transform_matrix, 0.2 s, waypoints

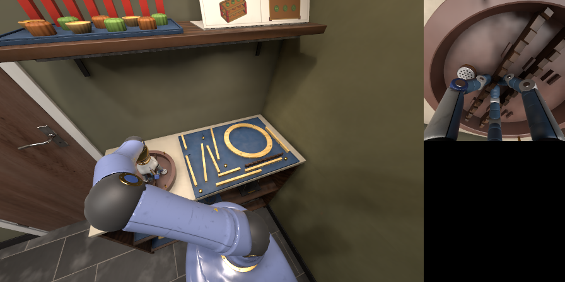R 469 283 874, 6 0 -100, 9 100 0, 11, tips 0 -15 146, 11 7 145, -10 7 145. Base. Camera 15 125 1531, 65 -23 -73, -33 -94 0
matrix: -0.994 0.087 0.063 0.469 0.087 0.996 -0.004 0.283 -0.063 0.001 -0.998 0.874; gripper: 0.011; thumb: 0.000 -0.015 0.146; index: 0.011 0.007 0.145; middle: -0.010 0.007 0.145
base: 0.000 0.000 0.000

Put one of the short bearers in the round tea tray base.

matrix: -0.994 0.087 0.063 0.468 0.087 0.996 -0.004 0.283 -0.063 0.001 -0.998 0.874; gripper: 0.008; thumb: 0.000 -0.014 0.146; index: 0.011 0.006 0.145; middle: -0.010 0.006 0.145
